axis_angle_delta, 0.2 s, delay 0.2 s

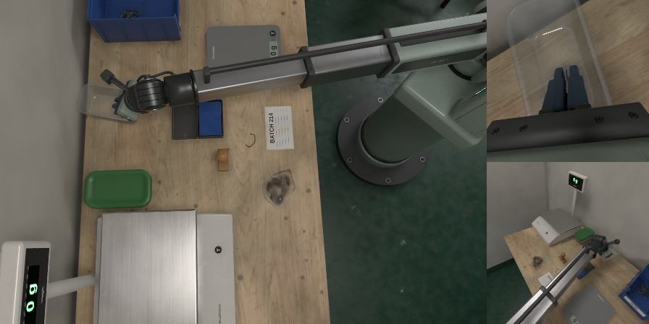R 689 842 31, 56 26 -78, 42 -91 0, 8. Camera 186 893 1035, 14 -16 -98, -73 -68 1

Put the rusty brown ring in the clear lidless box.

position: 0.0 0.0 1.1; gripper: 1.8
